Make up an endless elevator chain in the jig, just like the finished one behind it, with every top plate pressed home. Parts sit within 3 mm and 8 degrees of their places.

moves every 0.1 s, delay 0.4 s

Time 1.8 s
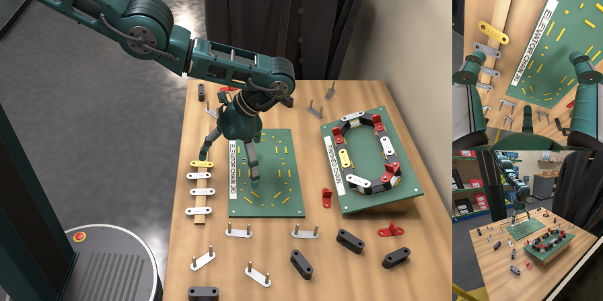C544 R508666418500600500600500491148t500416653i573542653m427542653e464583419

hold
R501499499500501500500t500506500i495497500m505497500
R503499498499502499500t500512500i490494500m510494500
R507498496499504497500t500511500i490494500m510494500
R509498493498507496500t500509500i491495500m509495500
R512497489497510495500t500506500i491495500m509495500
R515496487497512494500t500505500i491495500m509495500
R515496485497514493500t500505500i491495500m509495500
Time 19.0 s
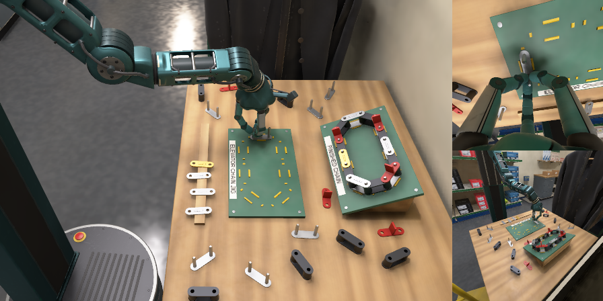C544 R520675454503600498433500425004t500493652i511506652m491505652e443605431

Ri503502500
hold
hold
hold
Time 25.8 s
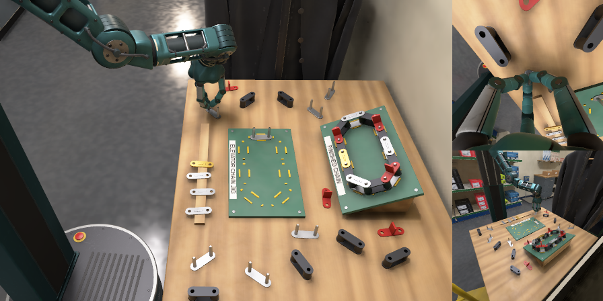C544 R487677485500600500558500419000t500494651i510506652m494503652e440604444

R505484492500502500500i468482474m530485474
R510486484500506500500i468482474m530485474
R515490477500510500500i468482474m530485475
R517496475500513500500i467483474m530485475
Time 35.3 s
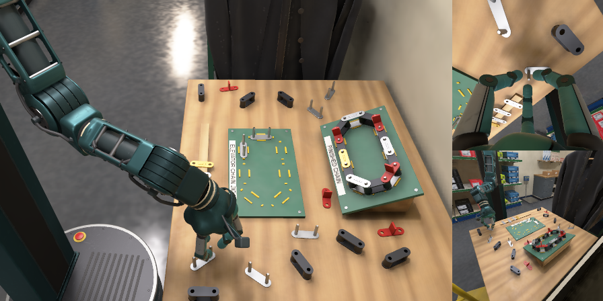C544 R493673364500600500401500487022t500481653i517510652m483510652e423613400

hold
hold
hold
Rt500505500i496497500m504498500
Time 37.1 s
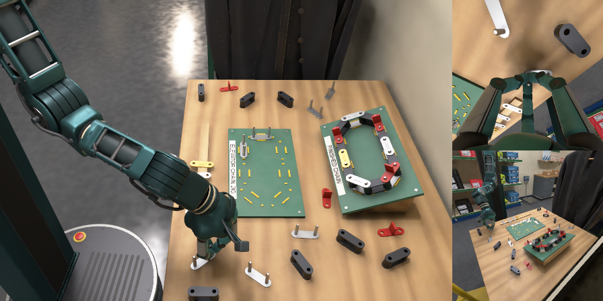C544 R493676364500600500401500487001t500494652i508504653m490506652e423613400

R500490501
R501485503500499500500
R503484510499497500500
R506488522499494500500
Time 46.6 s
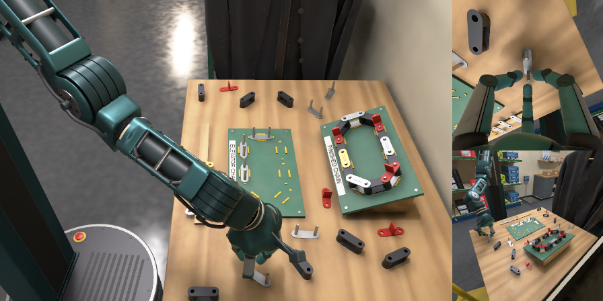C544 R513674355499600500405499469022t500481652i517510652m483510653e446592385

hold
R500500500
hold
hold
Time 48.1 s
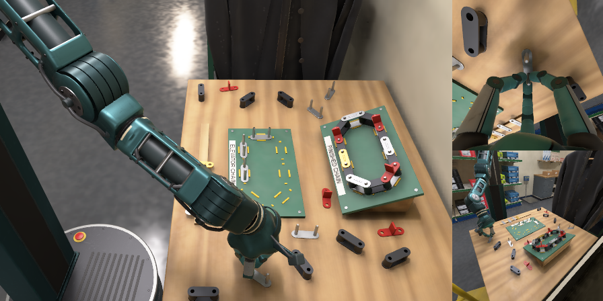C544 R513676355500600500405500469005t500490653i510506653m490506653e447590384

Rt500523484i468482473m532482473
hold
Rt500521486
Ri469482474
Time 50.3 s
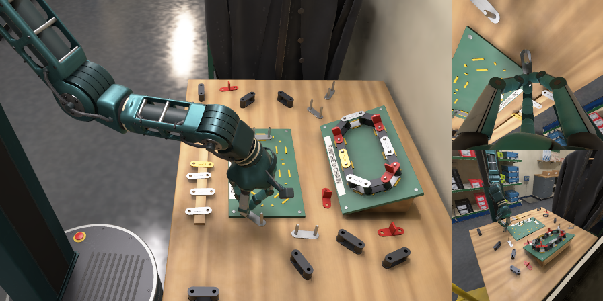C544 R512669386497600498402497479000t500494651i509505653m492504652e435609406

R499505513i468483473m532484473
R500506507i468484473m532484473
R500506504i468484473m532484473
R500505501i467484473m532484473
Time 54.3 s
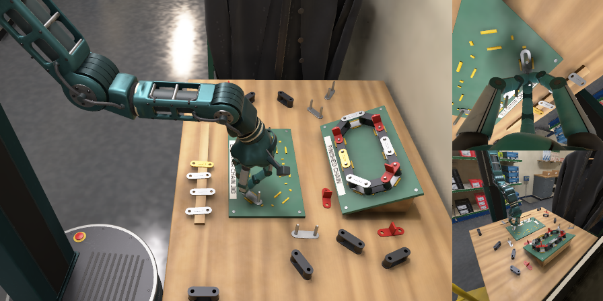C544 R513674405491600496401491486000t500494651i509505653m492504652e435610415

R500501500i466485471m534487473
Ri466485472m534487473
R500501500i466485471m534487473
Ri466485471m534487473
Ri466485471m534487473
Rt500517489i466485471m534487473
Ri466485471m534487473
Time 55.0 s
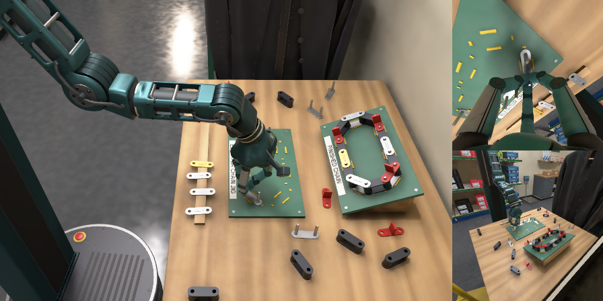C544 R513674405491600496401491486000t500494651i509505652m492504652e435610415

Rt500513492i473488480m526488481
Rt500505498i490496495m510496495
Rt500499500i501500500m499500500
hold
Rt500498499i501501499m499501499
Rt500498499i501501499m499501499
Rt500494500i504502499m495503499
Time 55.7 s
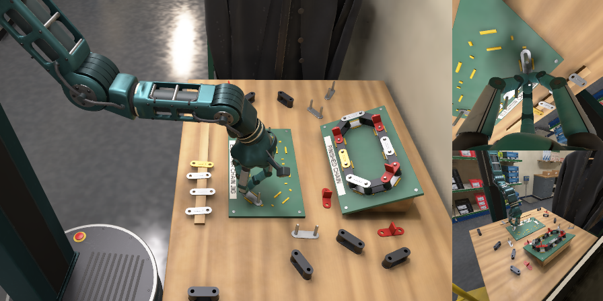C544 R513675405491600496401491486001t500493651i509505653m492505653e435610415

Rt500491501i507504500m492504500
Rt500492501i505503500m494503500
hold
hold
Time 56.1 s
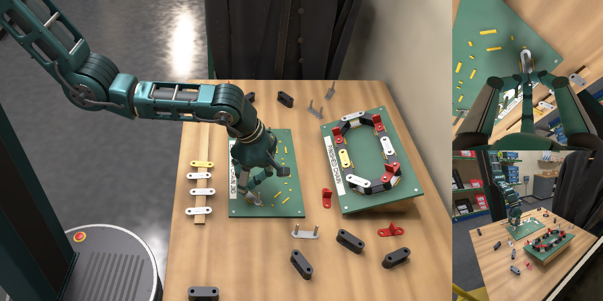C544 R513675405491600496401491486006t500491651i511507653m490506653e435610415

hold
R500498500
R500494500
R500489500
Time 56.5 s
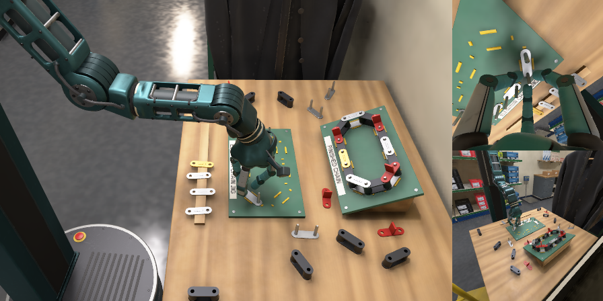C544 R513675405491600496401491486022t500481652i517510652m483510652e435610415

R500484500
R501478499
R505476496
R515481489501500500500
R525489481501501500500
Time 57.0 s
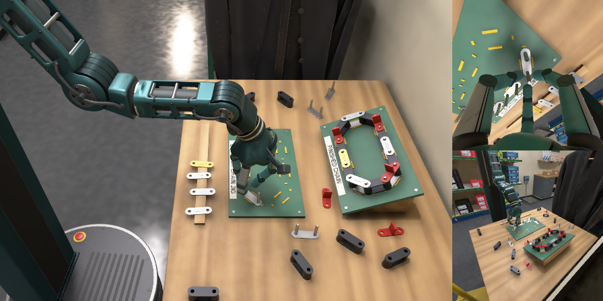C544 R513672405492600496401491486022t500481652i517510652m483510652e435610415

R530495477501502500500
R531498478502502499500
R528500480501502499500
R523500483
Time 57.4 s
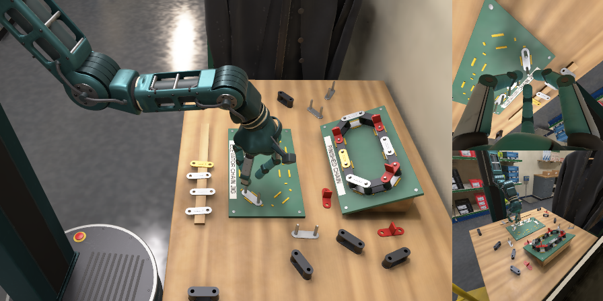C544 R516663403492600497401491486022t500481652i517510652m483510652e438608414

R517499486500501499500
R513499489
R509500492
R505500495
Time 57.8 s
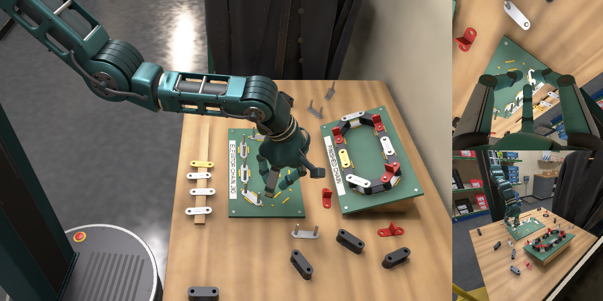C544 R527662395492600499401492488022t500481652i517510652m483510652e451597408

R503500497
hold
R501499500
hold
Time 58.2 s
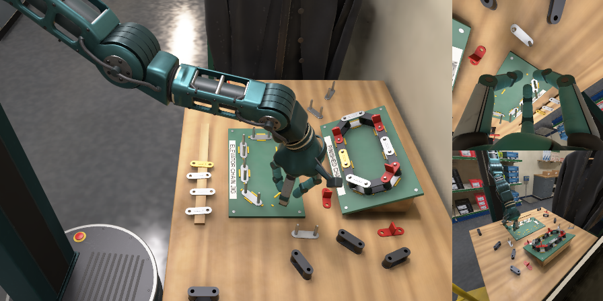C544 R534662389492600499401492490022t500481652i517510652m483510652e459588404

hold
hold
R499500499 B501500500
R498500499 B502500500
R497500499 B503500501
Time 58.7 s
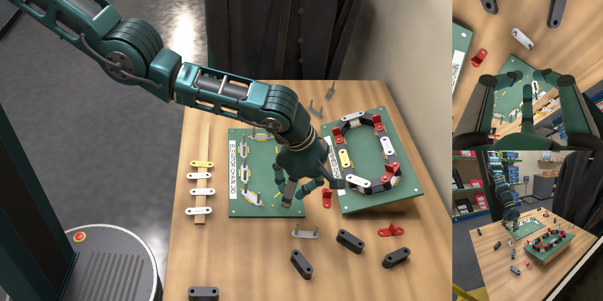C544 R535662388493600499401493490022t500481652i517510652m483510652e460586403

R497500500 B503500501
R496501501 B504500501
R494500500501501500500 B505500502
R493500499 B506500502
R492501499500500500500 B507500502
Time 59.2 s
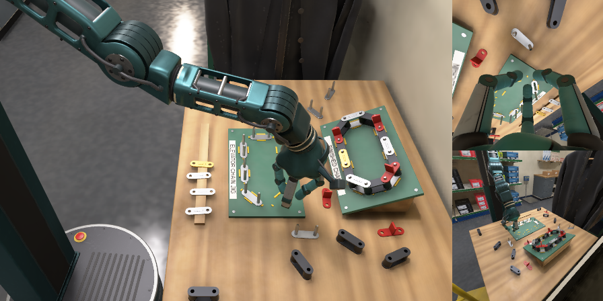C544 R535662388493600499401493490022t500481652i517510652m483510652e460587403

R492500499 B508500502
R491500498 B509500503
R491500498500501500500 B510500503
R489500498 B510500503
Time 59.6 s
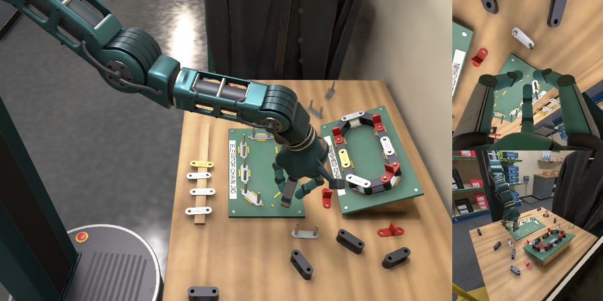C544 R535662388493600500401493490022t500481652i517510652m483510652e459591404

R488501498 B511500503
R487500497 B511500503
R487500497500501500500 B512500503
R486500497 B513500503
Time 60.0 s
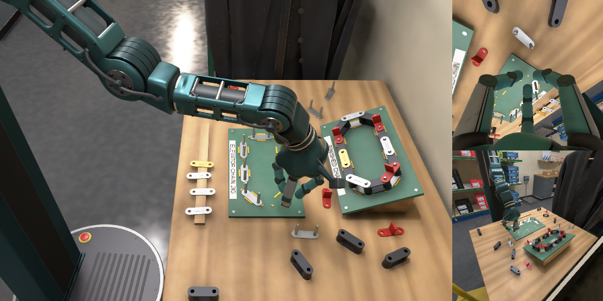C544 R535662388493600499401493489022t500481652i517510652m483510652e458596405

R486500498 B514500504
R486500497500501501500 B514500504
R485501497 B514500504
R484500497 B515500504
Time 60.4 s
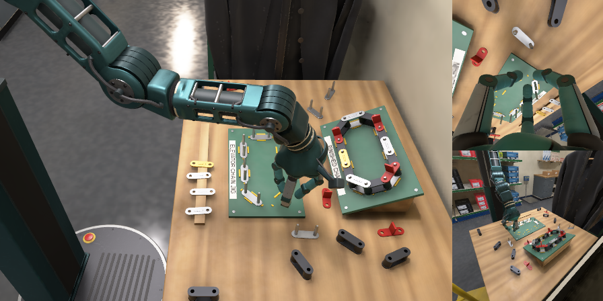C544 R535662388494600499401493490022t500481652i517510652m483510652e458601405

R483500496 B516500504
R483500496500501500500 B516500504
R483501496 B516500504
R483501496 B516500504
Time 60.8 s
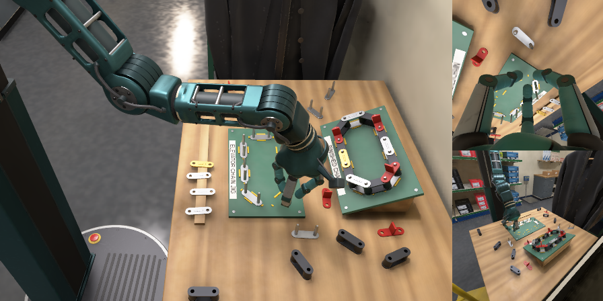C544 R535662388493600499401493490022t500481652i517510652m483510652e458605406

R482500496500501500500 B517500504
R481500497 B517500505
R482500497500501501500 B518500505
R482500496500501501500 B518500505
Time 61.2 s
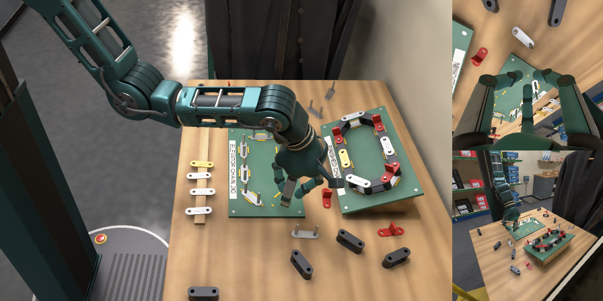C544 R535662388493600499401493489022t500481652i517510652m483510652e458609407

R481500496 B518500505
R481500496500501500500 B517500505
R481500495 B517500504
R481500495500501500500 B517500504
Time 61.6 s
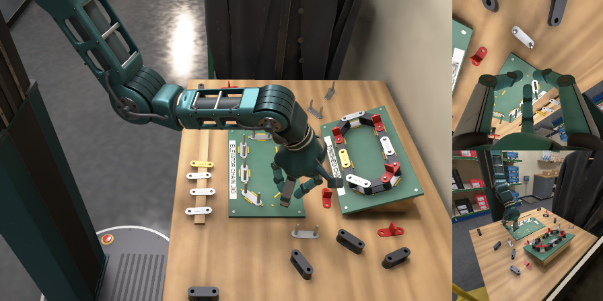C544 R534662388493600499401493489022t500481652i517510652m483510652e459613409

R481500496 B518500505
R482500496500501501500 B518500505
R482501496500501501500 B517500505
R483501496500501500500 B517500504
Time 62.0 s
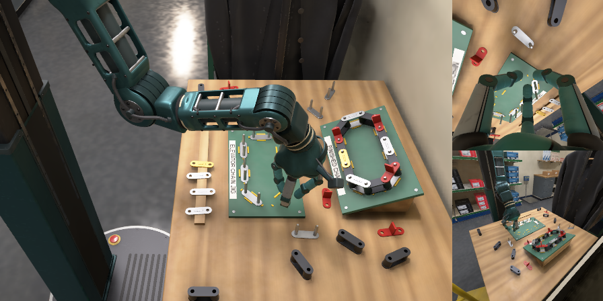C544 R534662388493600499401493489022t500481652i517510652m483510652e460616410

R482500496500501500500 B517500504
R482499496 B516500504
R483500496500501500500 B516500505
R483500497 B516500504
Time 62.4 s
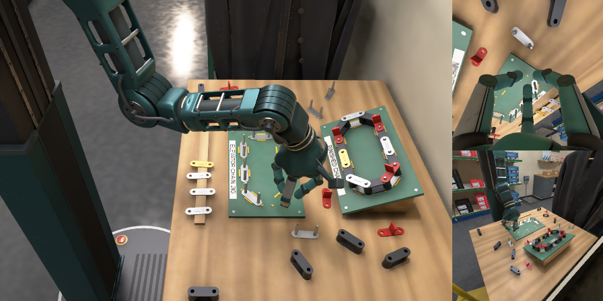C544 R534662388493600499401493489022t500481652i517510652m483510652e462618412

R484500497500501501500 B515500504
R484500496500501501500 B514500504
R485500496500501500500 B514500504
R485500496500501500500 B514500504
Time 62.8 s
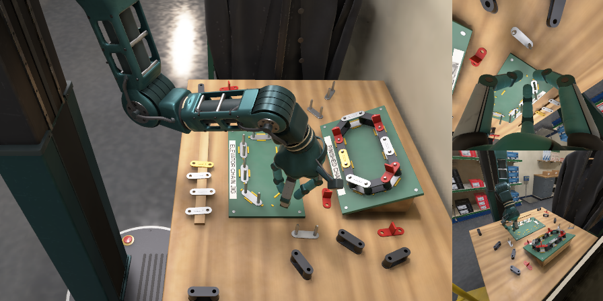C544 R534662388494600499401494489022t500481652i517510652m483510652e463619414

R486500497 B513500504
R486501497500501501500 B512500503
R488500497 B512500503
R488500497500501500500 B511500503
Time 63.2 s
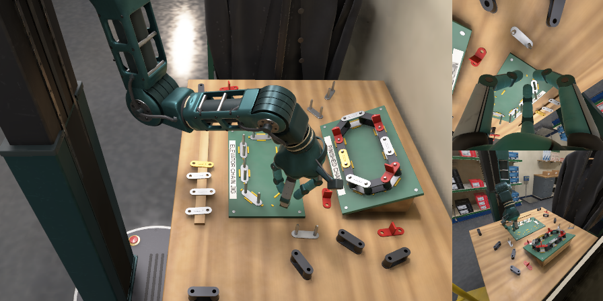C544 R534662388493600499401493489022t500481652i517510652m483510652e464620416

R489500497 B510500503
R490500497 B510500502
R490500497 B509500502
R491500498500501500500 B508500502
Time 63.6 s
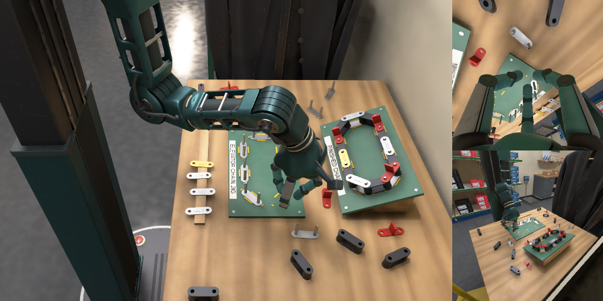C544 R534662388493600499401493490022t500481652i517510652m483510652e466621418

R492500499 B507500502
R493500499 B506500501
R494500498 B505500501
R495499498 B505500501
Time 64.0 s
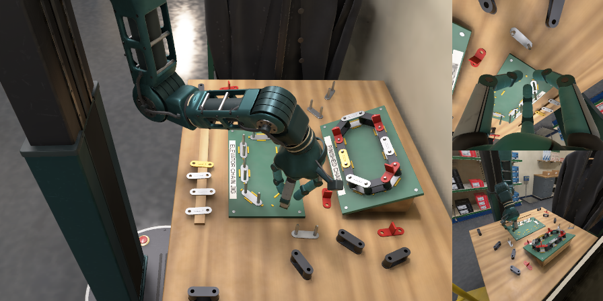C544 R534662387493600499401493490022t500481652i517510652m483510652e467621420

R496500499 B504500501
R497500499 B503500501
R498500499500501500500
R498500499
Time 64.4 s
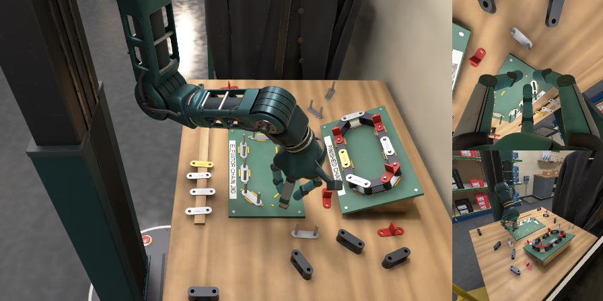C544 R534662387493600499401493490022t500481652i517510652m483510652e467621422

hold
hold
hold
hold
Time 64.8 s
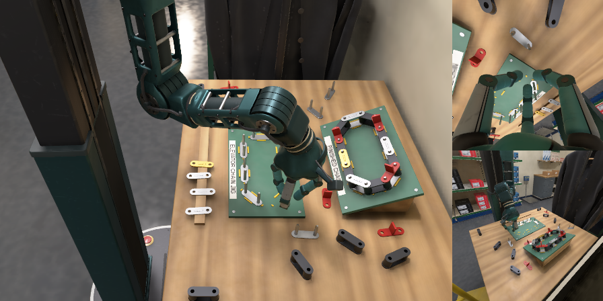C544 R534662387493600499401493490022t500481652i517510652m483510652e468621422

R502500499
R504500497
R508500495
R512500493
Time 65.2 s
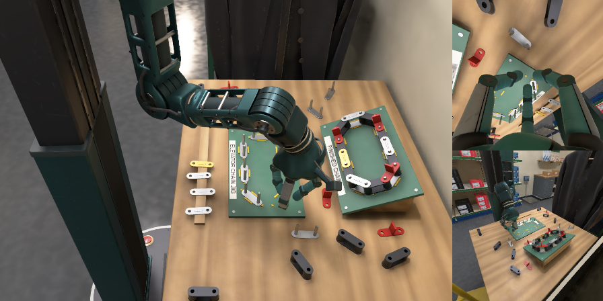C544 R533662387493600500401493490022t500481652i517510652m483510652e468621422

R517499490
R519500489
R521501488
R520501488
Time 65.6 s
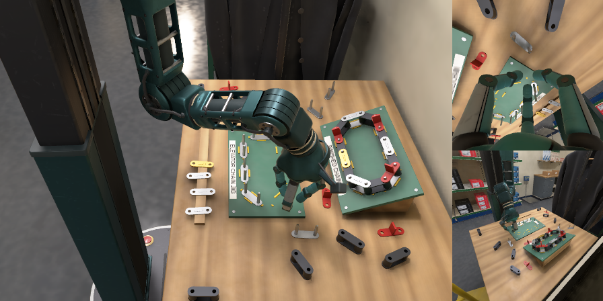C544 R536662385493600500401493490022t500481652i517510652m483510652e470621421

R517501489500499500500
R514501491
R510500494
R506500496
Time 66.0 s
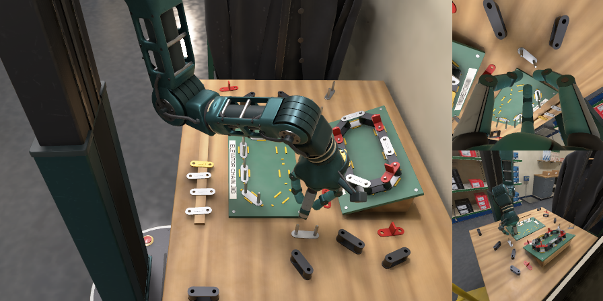C544 R543662381493600500401493490022t500481652i517510652m483510652e477620416

hold
hold
R500499500
hold
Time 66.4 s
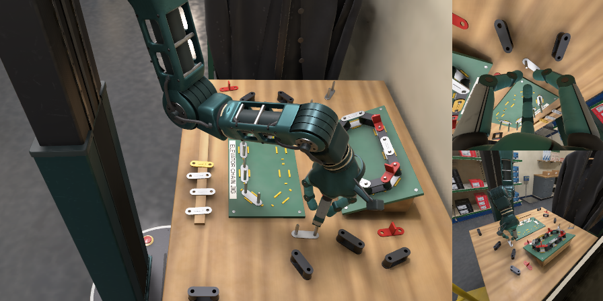C544 R549662377493600500401493490022t500481652i517510652m483510652e483619412

hold
hold
R500503500
R500509500e500509501
R500517501e500518500
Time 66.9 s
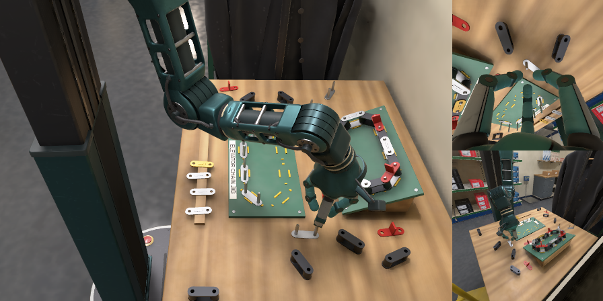C544 R550662377493600500401493490022t500481652i517510652m483510652e483619411

R500523501e499523501
R500524500e499522501
R500523500e499521500
R500518500e500521500
R500509500
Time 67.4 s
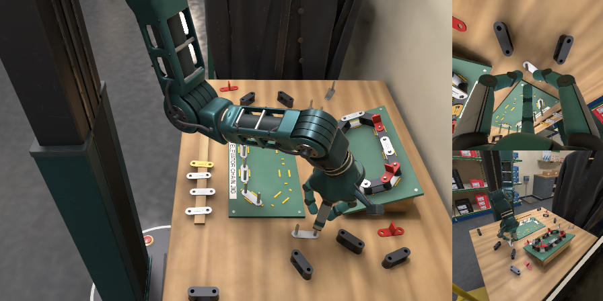C544 R550666377493600500401493490022t500481652i517510652m483510652e483622412

hold
hold
R499501500
hold
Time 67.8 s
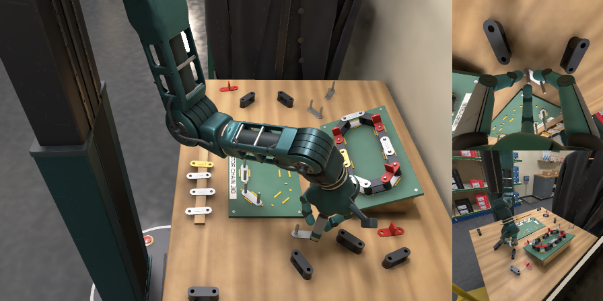C544 R550676377493600500401493490022t500481652i517510652m483510652e483632412

hold
hold
hold
hold
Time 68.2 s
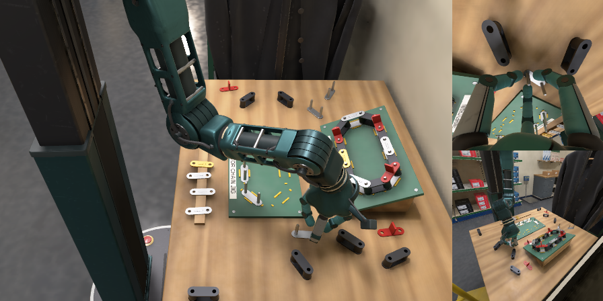C544 R550676377493600500401493490022t500481652i517510652m483510652e483632412

Rt500503500i497498500m503498500
Rt500504500i496498500m504498500
Rt500504500i496498500m504498500
Rt500504500i496498500m504498500
Rt500504500i496498500m504498500
Rt500504500i496498500m504498500
Rt500504500i496497500m504498500
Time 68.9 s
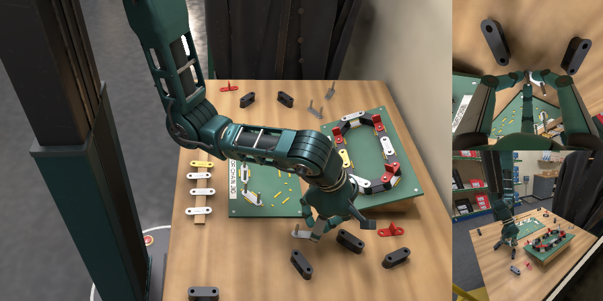C544 R550677377493600500401493490016t500484652i514508652m486508652e483632412

Rt500504500i496497500m504498500
Ri499500500m501500500
Rt500506496i490494494m510494494
Rt500515490i479488484m521488484
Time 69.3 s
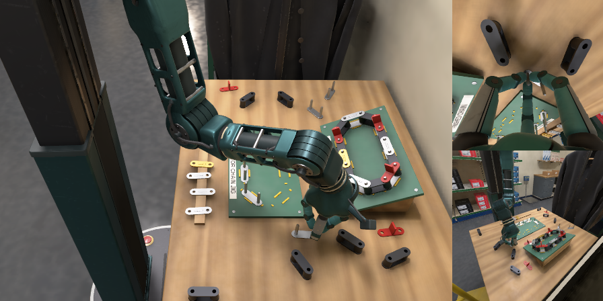C544 R550677377493600500401493490007t500489652i511506653m489506652e483632412

Rt500523484i470483474m530483474
hold
Rt500521486
hold
Rm529484476
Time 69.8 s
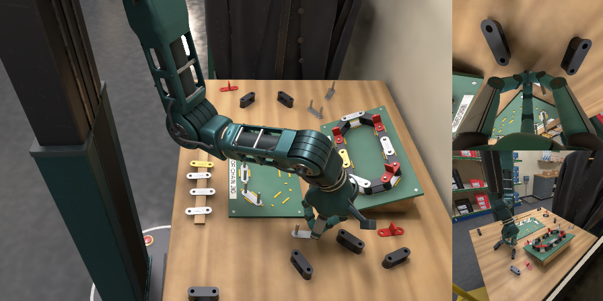C544 R550677377493600500401493490002t500492651i508505652m492505652e483632412

hold
R500499500
R500496500
R500493501
R499488503500499500500
R498485506500497500500
R496488511500493500500
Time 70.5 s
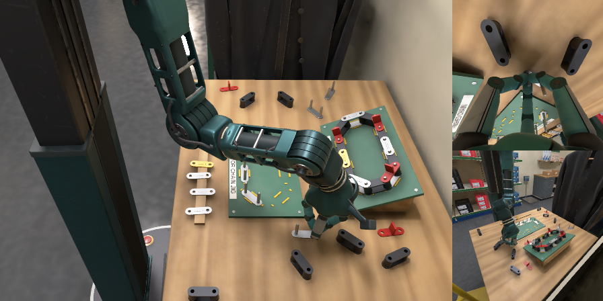C544 R550677377493600500401493490000t500493651i508505652m492505652e483632412

R493493516500489501500
R492496517500487501500
R493498516499486501500
R493499515500485500500
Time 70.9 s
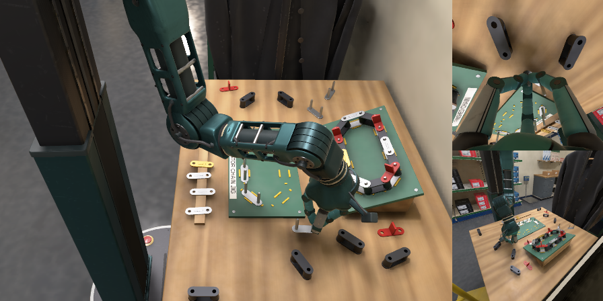C544 R549672378493600499401493488000t500493651i508505652m492505652e483632412

R493500515500485500500
R493500514500485501500
R493500514500485501500
R493500515500485501500
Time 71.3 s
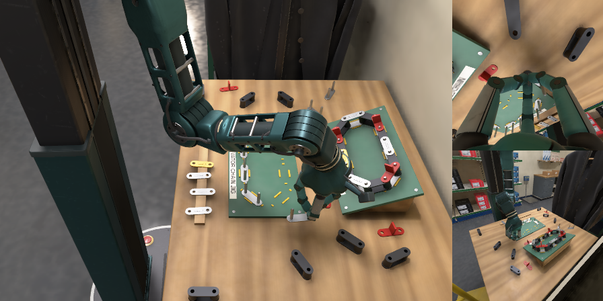C544 R546670385493600497405492470000t500493651i508505652m492505652e481633414

R493500515500485501500
R494499514500485501500
R494500514500485501500
R493501514500486500500
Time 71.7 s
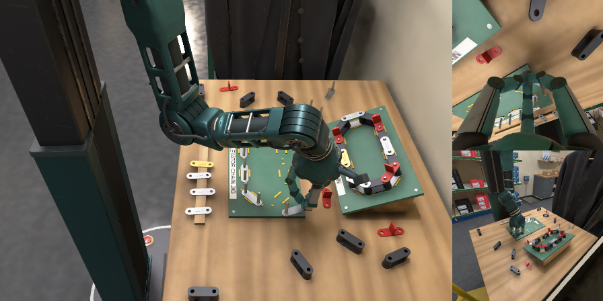C544 R544670391493600495414491449000t500493651i508505652m492505652e479633416

R493501514500488500500
R494501513501489501500
R495502511501491501500
R495504508500494501500
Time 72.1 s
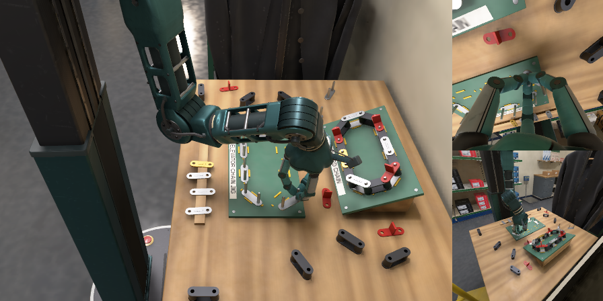C544 R541670397493600493428490431000t500493651i508505652m492505652e477634418

R497504506500496500500
R498504505t500520487i470484475m530484475
R499504503i470484475m530484475
R500504501500500500500i470484475m530484475
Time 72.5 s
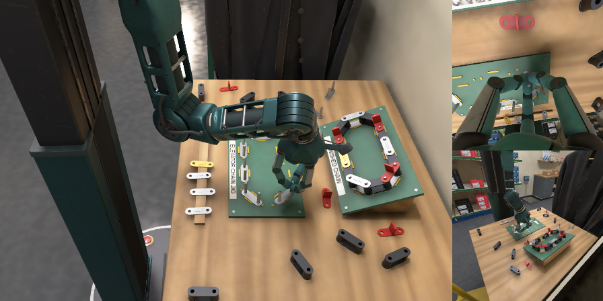C544 R538670403494600492440490420000t500493651i508505652m492505652e475634419

R501503501i470484475m530484475
Ri470484475m530484475
R500500500i470484475m530484475
Ri470484475m530484475
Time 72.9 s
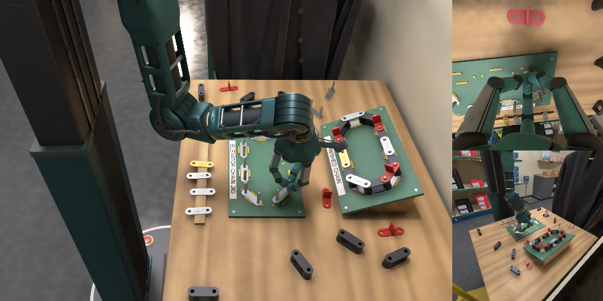C544 R537672405494600492443490418000t500493651i508505652m492505652e473634420

Ri470484475m530484475
Ri470485475m530484475
Ri470485475m530484475
Ri470485475m530484475
Ri470485475m530484475
Ri470485475m530484475
Ri470485475m530484475
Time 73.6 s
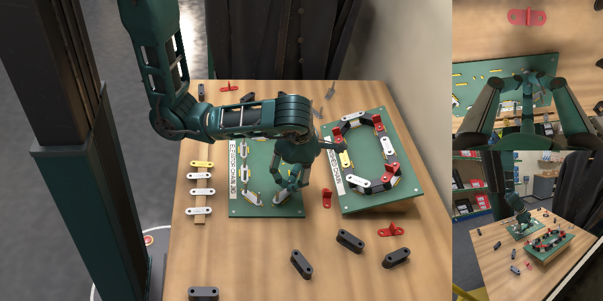C544 R538673405494600492443490418000t500493651i508505652m492505652e473634420

Ri470485475m530485475
Ri470485475m530485475
Ri470485475m530485475
Ri470485475m530485475
R500501501499500501500i470485475m530485475
R500502501i470485475m530485475
R500502500i470485475m530485475
R500502500i470485475m530485475
R500502500i470485475m530485475
R500502501i470485475m530485475
R500502501t500519488i470485475m530485475
